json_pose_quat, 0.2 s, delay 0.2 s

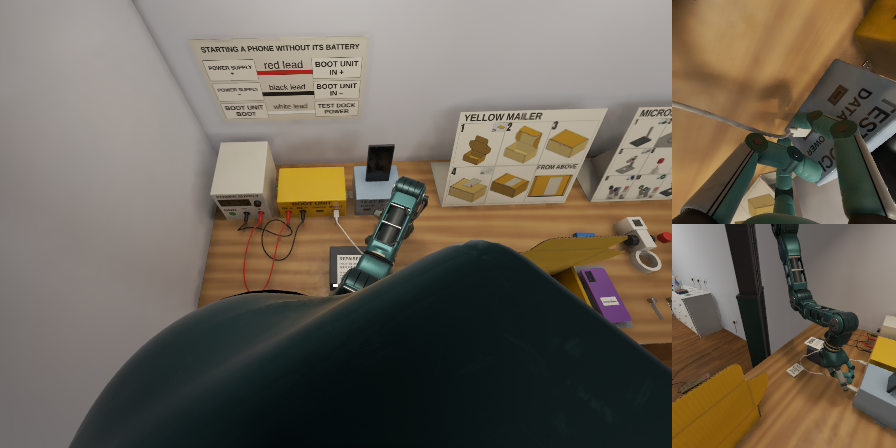R 280 -447 43, 38 -32 -87, 67 -55 50, 32, tips 0 29 106, 19 11 152, -19 11 152. Base. Head -42 62. Camera 78 -43 813, 35 -31 -88, -67 -74 0
{"arm": {"position": [0.280, -0.447, 0.043], "rotation": [0.236, 0.874, 0.411, 0.108], "gripper": 0.032, "thumb": [0.000, 0.029, 0.106], "index": [0.019, 0.011, 0.152], "middle": [-0.019, 0.011, 0.152]}, "base": [0.000, 0.000, 0.000], "head": [-0.732, 1.081]}

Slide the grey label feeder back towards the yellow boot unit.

{"arm": {"position": [0.272, -0.432, 0.073], "rotation": [0.279, 0.861, 0.405, 0.128], "middle": [-0.020, 0.011, 0.152]}, "head": [-0.729, 1.081]}
